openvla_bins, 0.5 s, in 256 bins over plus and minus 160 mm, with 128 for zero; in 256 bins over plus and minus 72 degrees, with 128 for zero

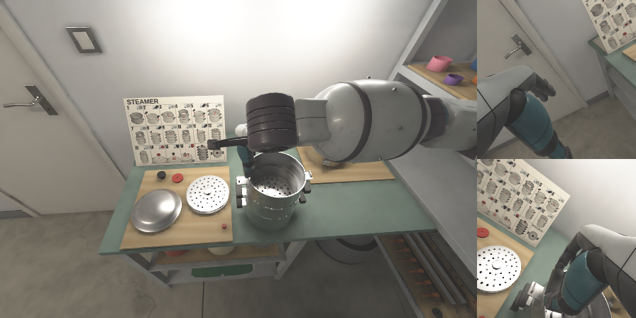R 22 11 558, 0 68 73, -9 -73 68, 29, tips 21 23 153, 22 89 154, 9 55 79. L -713 128 455, 0 68 73, 14 72 -68, 119, tips 21 14 152, 30 -130 154, 6 -130 154. Base. Head -8 47. Camera 682, 0 -68 -73

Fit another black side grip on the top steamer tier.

126 133 132 128 128 128 28 128 128 128 128 128 128 128 128 128 128 128 128 128 128 128 255 128 128 128 128 128 128 128 128 128 128 128 128 128 128
